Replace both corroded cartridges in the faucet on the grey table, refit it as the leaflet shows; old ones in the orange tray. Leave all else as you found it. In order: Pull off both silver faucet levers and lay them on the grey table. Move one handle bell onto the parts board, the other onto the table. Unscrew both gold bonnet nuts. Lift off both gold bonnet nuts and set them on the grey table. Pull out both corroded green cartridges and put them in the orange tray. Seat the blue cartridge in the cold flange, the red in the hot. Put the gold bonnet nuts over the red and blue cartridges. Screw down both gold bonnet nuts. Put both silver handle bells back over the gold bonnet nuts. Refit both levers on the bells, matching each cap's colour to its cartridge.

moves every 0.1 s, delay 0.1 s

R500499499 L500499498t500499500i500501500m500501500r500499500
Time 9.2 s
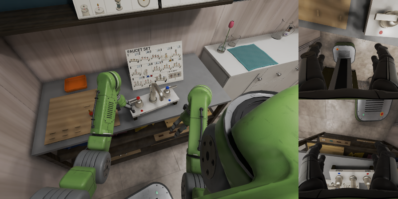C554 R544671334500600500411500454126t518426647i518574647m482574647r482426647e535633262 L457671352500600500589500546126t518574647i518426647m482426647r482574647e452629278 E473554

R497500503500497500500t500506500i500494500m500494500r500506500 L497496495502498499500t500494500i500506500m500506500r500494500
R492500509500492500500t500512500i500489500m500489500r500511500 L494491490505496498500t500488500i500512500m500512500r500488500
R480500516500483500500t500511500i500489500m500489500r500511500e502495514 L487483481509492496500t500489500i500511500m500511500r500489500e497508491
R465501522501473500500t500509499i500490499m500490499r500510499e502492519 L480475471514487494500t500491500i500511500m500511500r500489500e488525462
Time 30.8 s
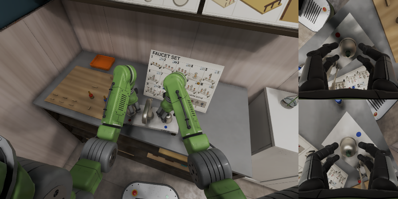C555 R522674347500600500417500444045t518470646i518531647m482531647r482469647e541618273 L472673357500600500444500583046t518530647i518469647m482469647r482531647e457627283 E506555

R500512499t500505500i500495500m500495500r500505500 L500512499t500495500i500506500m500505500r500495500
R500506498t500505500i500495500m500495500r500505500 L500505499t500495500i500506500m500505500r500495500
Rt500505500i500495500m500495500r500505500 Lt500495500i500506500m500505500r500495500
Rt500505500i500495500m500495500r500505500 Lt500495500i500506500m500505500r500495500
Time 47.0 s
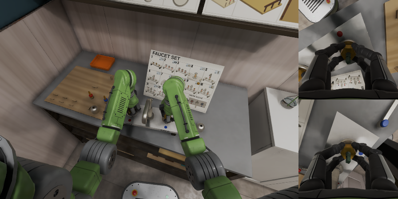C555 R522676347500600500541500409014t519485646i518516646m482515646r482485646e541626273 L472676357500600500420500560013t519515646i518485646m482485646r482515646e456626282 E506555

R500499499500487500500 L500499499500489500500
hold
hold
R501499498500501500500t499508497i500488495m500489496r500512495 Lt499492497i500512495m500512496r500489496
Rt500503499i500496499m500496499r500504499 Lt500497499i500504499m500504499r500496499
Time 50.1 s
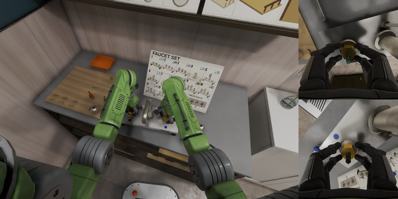C555 R522677347500600500444500583033t519475647i518524647m482524647r482476647e541615272 L472676357500600500590500455033t519524647i518475647m482476647r482524646e456615281 E506555

Rt499503500i500497500m500497500r500503500 Lt500497500i500503500m500503500r500498500
R501499499500499500500t499505500i500495500m500495500r500505500 Lt500495500i500506500m500505500r500496500
Rt500505500i500495500m500495500r500505500 L500499499500499500500m500505500r500496500
R500499499500499500500t500505500i500495500m500495500r500505500 Lt500495500i500506500m500505500r500496500
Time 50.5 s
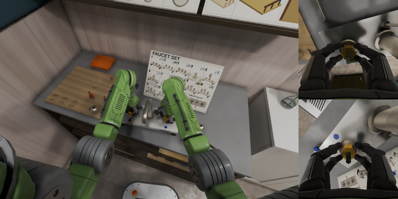C555 R522677347500600500443500582026t518479647i518521647m482521647r482479647e541615272 L472677357500600500590500455026t519521647i518479647m482479647r482522646e456615281 E506555

R500499499500498500500t500505500i500495500m500495500r500505500 L500499499500499500500t500495500i500506500m500505500r500496500
R500499499500499500500t500505500i500495500m500495500r500505500 Lt500495500i500506500m500505500r500496500
Rt500505500i500499500m500499500r500505500 Lt499500500i500506500m500505500r500496501
Rt500502499i500496499m500496499r500504499 Li500501499m500500499r500496500
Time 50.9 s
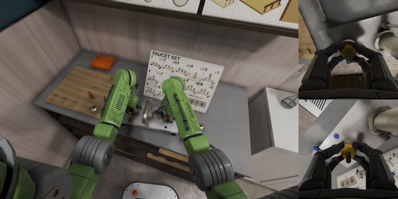C555 R522676347500600500442500581017t518484647i518517647m482517647r482483647e541615272 L472676357500600500590500457017t519517647i518484647m482483647r482518646e456615281 E506555

Rt500506497i500489496m500490496r500510496 Lt500496499i500505498m500504499r500497499
Rt500510495i500483493m500483493r500515493 Lt500490497i500511495m500510496r500491496
R500500499500499500500t500511495i500482492m500482492r500516492 L500500499500499500500t500489496i500514494m500513495r500489495
R500499499500492500500m500483493r500516493 L500499499500493500500i500514495
R500499499500481500500t500510496i500483493 L500499499500484500500t500491497
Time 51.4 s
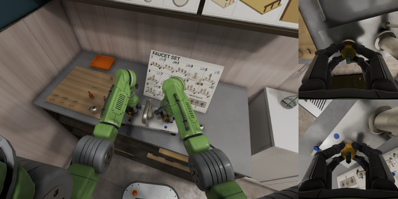C555 R522677347500600500442500581014t519486646i518516646m482516646r482485646e541615272 L472677357500600500590500457015t519516647i518485647m482485646r482516646e456615281 E506555

R500499499500464500500 L500499499501469500500
R500499499500450500500m500484494 L500499499501456500500
R500499499500443500500e500511501 L500499499500451500500e500504501
R500499499500442500500 L500499499500450500500t500489496i500515494m500514495r500488496
